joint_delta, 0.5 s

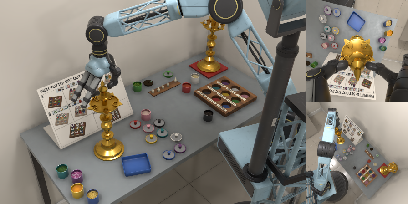R joints -38 35 33 78 -18 72 -46, 441 639 347, -1 0 -100, -47 88 0, 44, tips 0 -35 158, 30 125 157, 0 32 160, -30 125 157. Torso joints 458. Base. Camera -792 842 1284, 74 -25 -63, -32 -95 0

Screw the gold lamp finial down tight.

R497504499493499504502489t500503499i500501499m500497500r500499500 B500500500
